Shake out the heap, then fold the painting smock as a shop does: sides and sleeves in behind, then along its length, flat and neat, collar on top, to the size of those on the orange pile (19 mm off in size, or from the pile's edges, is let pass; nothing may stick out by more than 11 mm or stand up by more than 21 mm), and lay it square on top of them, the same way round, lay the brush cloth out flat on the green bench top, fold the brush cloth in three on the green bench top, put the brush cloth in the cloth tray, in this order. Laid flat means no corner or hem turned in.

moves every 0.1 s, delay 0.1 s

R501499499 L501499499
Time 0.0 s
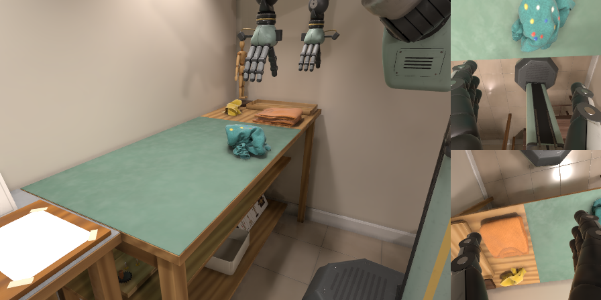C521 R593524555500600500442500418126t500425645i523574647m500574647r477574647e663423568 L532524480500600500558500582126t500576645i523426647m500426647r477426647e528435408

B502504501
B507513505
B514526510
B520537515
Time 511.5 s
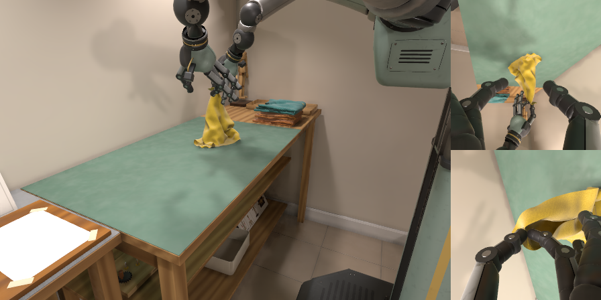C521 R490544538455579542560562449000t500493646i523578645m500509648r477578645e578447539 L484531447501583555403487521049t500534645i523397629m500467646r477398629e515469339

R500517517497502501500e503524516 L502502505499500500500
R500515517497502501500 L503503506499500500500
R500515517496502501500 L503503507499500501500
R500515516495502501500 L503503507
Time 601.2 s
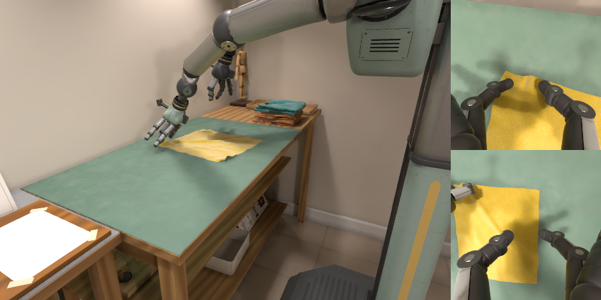C521 R488554549471595510548505588034t500473645i523603629m500525646r477602629e574453562 L439590519457588519544502590034t500527645i523398629m500475646r477397629e506492448

L501505498
hold
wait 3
L501499497t500506501m500496501
L501499496t500511501m500492501
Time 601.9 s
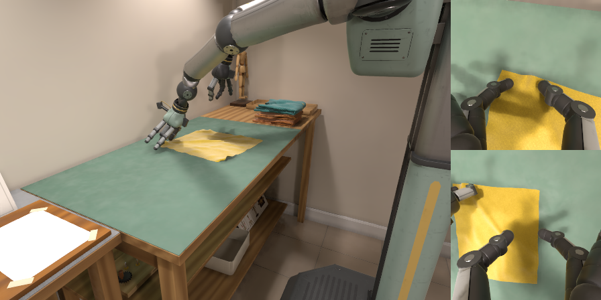C521 R488554549471595510548505588034t500473645i523603629m500525646r477602629e574453562 L439592519457588519544502590034t500526644i523398629m500475646r477397629e508495449

L500499495t500512501m500493500
Lt500511500
L501500496t500508500
L501500496t500506500
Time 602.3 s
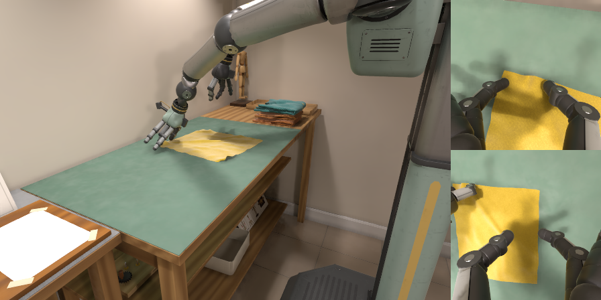C521 R488554549471595510548505588034t500473645i523603629m500525646r477602629e574453562 L439592518457588519544502590049t500535645i523398629m500468647r477397629e507494448

L501499496t500504500
L501499496t500502500
hold
L501499497t500499500
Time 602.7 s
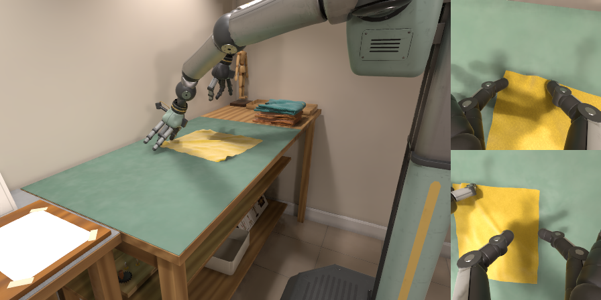C521 R488554549471595510548505588034t500473645i523603629m500525646r477602629e574453562 L438592517457588519544502590054t500540645i523398629m500467647r477397629e506494447

Lt500498500
Lt500497500
Lt500496500
Lt500495500
L502496497t500495500
L503490496t500495500
L504484496t500498500
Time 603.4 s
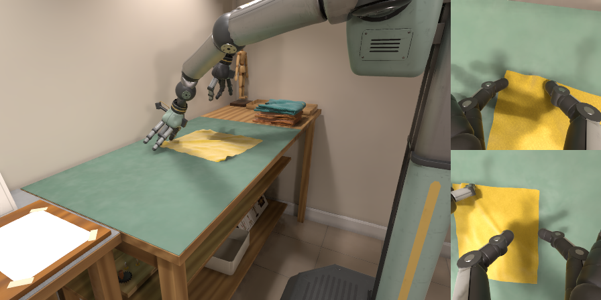C521 R488554549471595510548505588034t500473645i523603629m500525646r477602629e574453562 L438592517457588519544502590051t500536645i523398629m500467647r477397629e505493446

L504482495
L505483496t500501500
L504484496
L509482491500498498500
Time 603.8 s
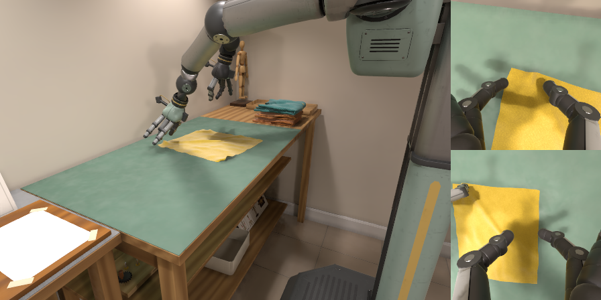C521 R488554549471595510548505588034t500473645i523603629m500525646r477602629e574453562 L439586516456588519544502590049t500534645i523398629m500467647r477397629e501487442

L516478482501494495500
L521476476502492493500
L522475473502491493500
L523475473502491492500
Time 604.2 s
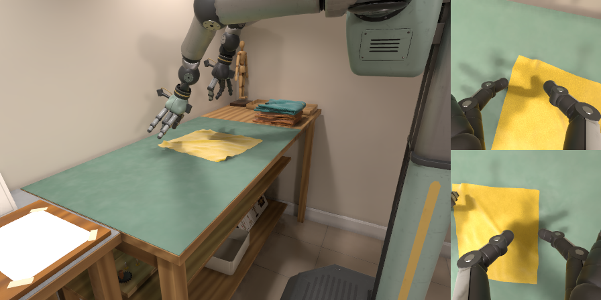C521 R488554549471595510548505588034t500473645i523603629m500525646r477602629e574453562 L446576509460590517537499593050t500535645i523398629m500467647r477397629e495478432

L523474473502491492500
L522475472502491492500
L522476472502491492500
L518481479501493493500
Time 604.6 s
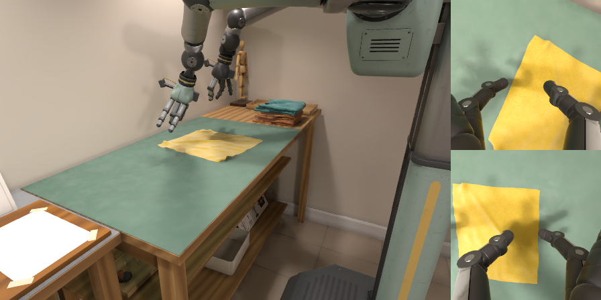C521 R488554549471595510548505588034t500473645i523603629m500525646r477602629e574453562 L455565498468593516524492597050t500535645i523398629m500467647r477397629e489471418

L510491490
L503498497
hold
hold
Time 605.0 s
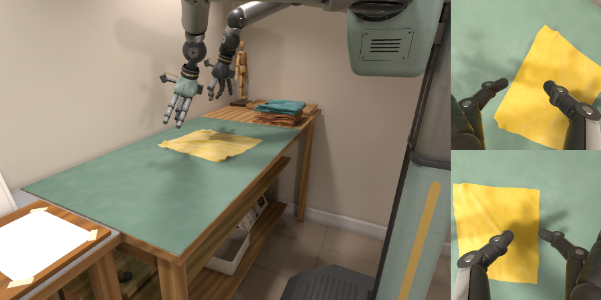C521 R488553549471595511548505588034t500473645i523603629m500525646r477602629e574453562 L460561492473595515517489598050t500535645i523398629m500467647r477397629e488468412

hold
R518502499499501500500 L515507495500496497500t500498500m500502500
R534506500497501500500 L529515491499492494500t500495500m500505500
R541507501497501500500e527500521 L535518490498491492500
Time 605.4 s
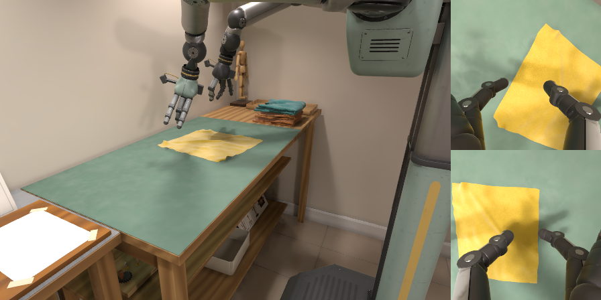C521 R488554549471595510548505587034t500473645i523603629m500525646r477602629e576453563 L461561492473595515516490598050t500535645i523398629m500467647r477397629e488469412

R542506500497501500500 L535517491498491492500t500495500m500505500
R540506499497502500500 L534518490498491493500t500495500m500505500
R538507499496502500500 L533519490498492492500t500499500m500501500
R533506495497501500500 L526516492498493493500t500492498i500502502m500511497r500502502
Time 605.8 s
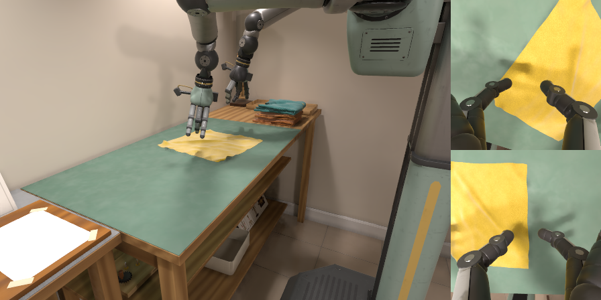C521 R508557549470595506550510586034t500473645i523603629m500525646r477602629e589453573 L478570487484598508499491600038t500529645i523398629m500473647r477397629e488475412

R530506490498501500500 L521515493497495494500t500498500i500499500m500501500r500501500
R529506488498502500500e517513510 L519515494497496494500t500497499m500504499
R529507488497503499500 L518515494497495494500t500491498i500504503m500511497r500502502
R529507488497502499500 L518514494497495495500t500500501i500500499m500498501r500496496
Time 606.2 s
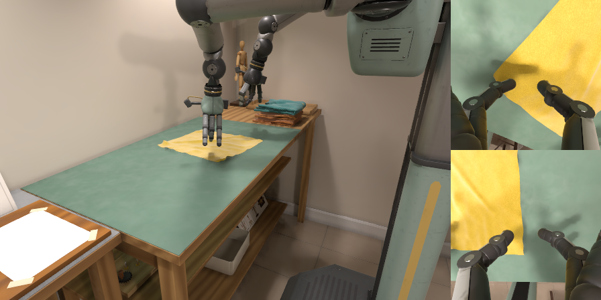C521 R520560546470595503552513584034t500473645i523603629m500525646r477602629e599457578 L487577484492600504491495599030t500526644i523398629m500478646r477399630e488480414

R526506489498502500500 L517512494498496495500i500499499r500496496
R516504493 L511507496t500504501
hold
Lr500498498
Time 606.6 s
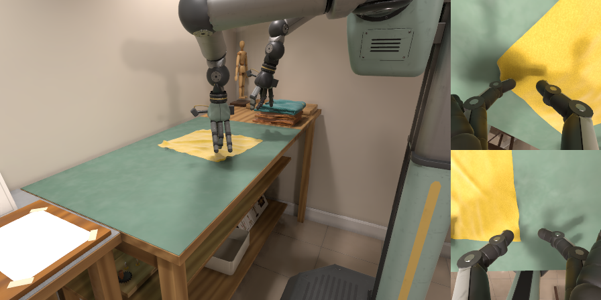C521 R532563541470596501555516582034t500473645i523603629m500525646r477602629e605460581 L494583482500600500484500599029t500524645i523397629m500477646r477401632e489484415

R500499499
hold
Lr500498498
hold
hold
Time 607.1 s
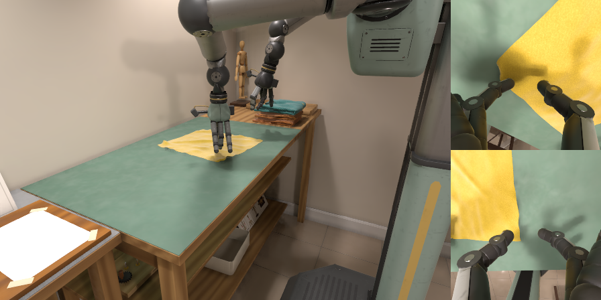C521 R532563541471596501555516582034t500473645i523603629m500525646r477602629e605460581 L494583482500600500484500599032t500526645i523397629m500476647r477403634e489484415

Lr500498498
L500500499
Lr500497497
hold
L501502499r500495496
L501507499
L501511498
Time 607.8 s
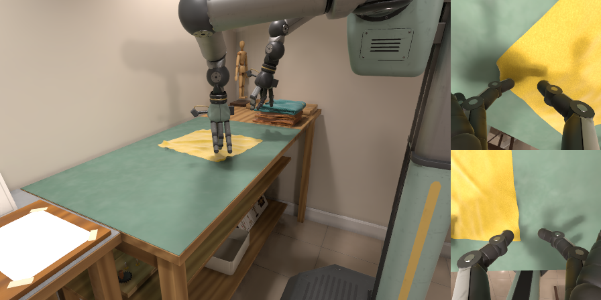C521 R532563541471596501555516582034t500473645i523603629m500525646r477602629e605460581 L494584482500600500484500599032t500526645i523397629m500476647r477405635e489484415

L501513498r500496496
L500513499r500496496
L500513500
L501510499
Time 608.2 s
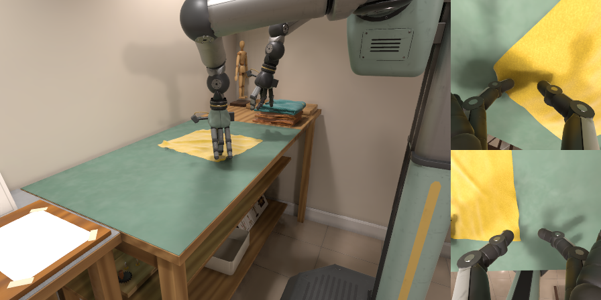C521 R532563541471596501555516582034t500473645i523603629m500525646r477602629e605460581 L494589482500600500484500599032t500526645i523397629m500476647r477401633e490488415

L501504499500500500500
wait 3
Lt500497500m500503500
Lt500495500m500505500
hold
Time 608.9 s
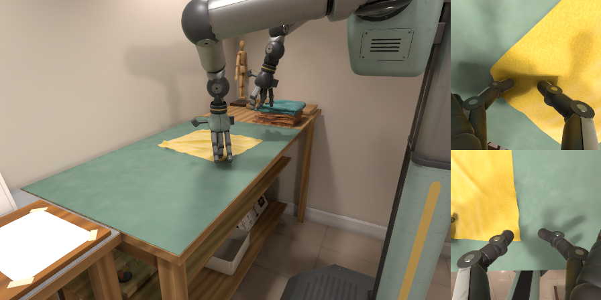C521 R532563541471596501555516582034t500473645i523603629m500525646r477602629e605460581 L494592482500600500484500599031t500525645i523397629m500476647r477401633e490489416

Lt500496500m500505500
Lt500496500m500505500
Lt500496500m500505500
Lt500496500m500505500
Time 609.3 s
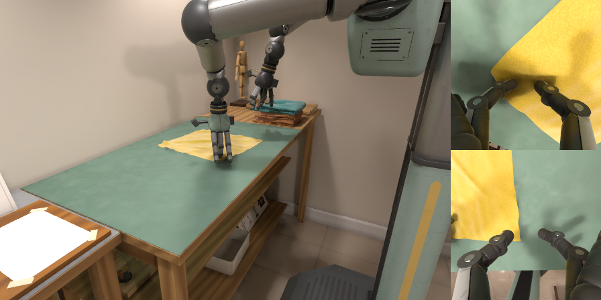C521 R532563541471596501555516582034t500473645i523603629m500525646r477602629e605460581 L494592482500600500484500599021t500521645i523397629m500482647r477401633e490489416

Lt500496500m500505500
Lt500496500m500505500
Lt500496500m500505500
Lt500496500m500505500
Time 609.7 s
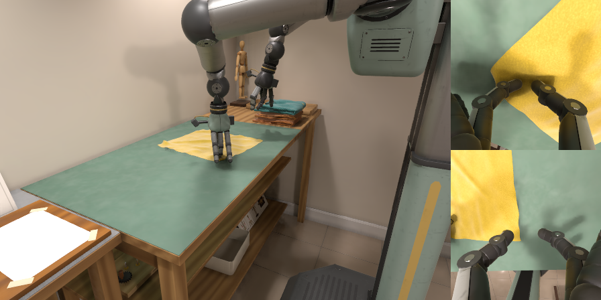C521 R532563541471596501555516582034t500473645i523603629m500525646r477602629e605460581 L494592482500600500484500599010t500516645i523397629m500488647r477401633e490489416

Lt500496500m500505500
Lt500496500m500505500
Lt500496500m500505500
Lt500496500m500506500
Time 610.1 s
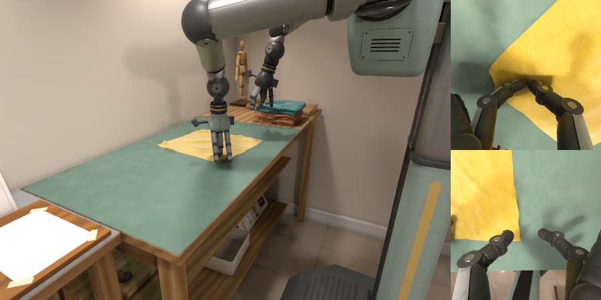C521 R532563541471596501555516582034t500473645i523603629m500525646r477602629e605460581 L494592482500600500484500599001t500512645i523397629m500493647r477401633e490489416

Lt500496500
Lt500495500
Lt500495500m500504499
Lt500494500
Lt500493499
Lt500492496i500501501m500513494r500497497
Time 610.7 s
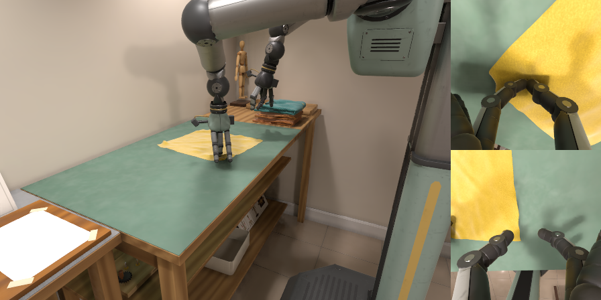C521 R532563541471596501555516582034t500473645i523603629m500525646r477602629e605460581 L494592482500600500484500599000t500508647i523397629m500495648r477401633e490489416

Lt500481489i500505505m500529482r500499499
Lt500471481i500506505m500542468r500502502
Lt500470480i500506505m500544464r500504503
Li500506505r500505504
Li500506505r500505504
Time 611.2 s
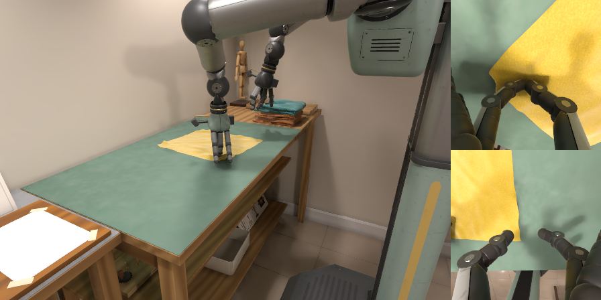C521 R532563541471596501555516582034t500473645i523603629m500525646r477602629e605460581 L494592482500600500484500599000t500506645i523403633m500496648r477404635e490489416

Li500507505r500506504
Lr500504502
Lr500502502
Li500505503r500504502
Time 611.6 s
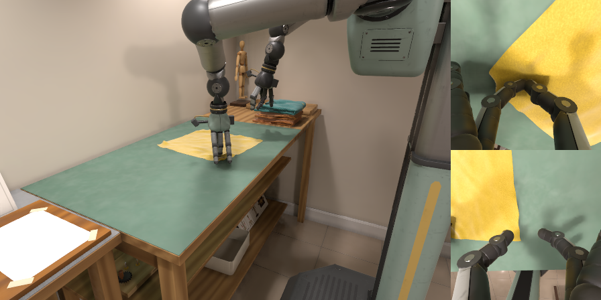C521 R532563541471596501555516582034t500473645i523603629m500525646r477602629e605460581 L494592482500600500484500599000t500505645i523410639m500496648r477412640e490489416

Li500505503r500506503
Li500505503r500505503
Li500504502r500505502
Lr500504502
L501499499498500500500i500502501
